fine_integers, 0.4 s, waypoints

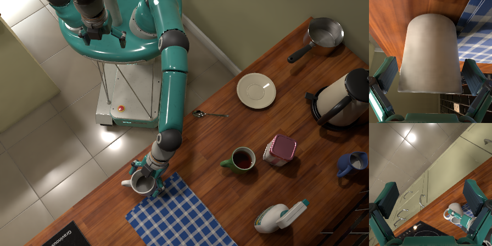R 365 74 290, 0 0 -100, 0 100 0, 96. L 744 208 56, 46 -36 -81, 61 79 0, 96. Camera 888 349 1139, -32 -2 -95, -8 100 1
36467,7360,28996,13,-31404,-1,9598,74374,20799,5566,8232,23987,-2715,9600

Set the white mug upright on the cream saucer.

36450,7365,29002,13,-31411,0,9600,74606,20691,4425,8227,23979,-2701,9600
